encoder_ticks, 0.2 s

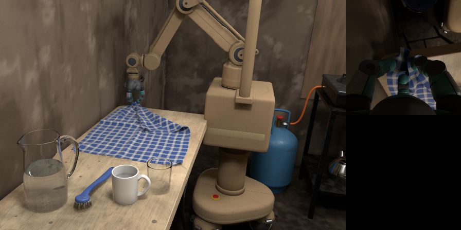R joints -11 51 151 0 90 -129, 566 99 38, -1 -1 -100, -76 65 0, 31, tips 0 -26 119, 22 13 120, -22 13 119. Torso joints 64. Camera -14 1713 592, 20 -91 -35, -97 -23 4
1928,2626,3765,2045,3076,581,31,0,-26,119,22,13,120,-22,13,119,64

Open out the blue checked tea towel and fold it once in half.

1920,2577,3730,2045,3077,629,46,0,-35,119,30,18,120,-30,18,119,64
